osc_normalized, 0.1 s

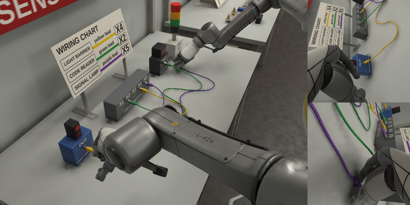R 674 -351 6, 56 -12 -82, 21 98 0, 0, tips 18 40 122, 20 65 122, 7 47 78, -11 44 70. L 617 464 192, 45 21 -87, -42 91 0, 12, tips 16 -31 122, 18 -71 124, 7 -47 80, -11 -44 71. Camera 336 808 731, 30 -72 -62, -93 -38 0

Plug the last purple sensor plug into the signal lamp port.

[-0.003, -0.003, 0.043, 0.000, 0.000, 0.000, 1.00, 0.000, 0.000, 0.000, 0.000, 0.000, 0.000, 0.000, 0.000, 0.000, 0.000, 0.000, -0.010, 0.002, -0.002, 0.000, 0.000, 0.000, 0.000, 0.77, 0.000, 0.000, 0.000, 0.000, 0.000, 0.000, 0.000, 0.000, 0.000, 0.000, 0.000, 0.000]
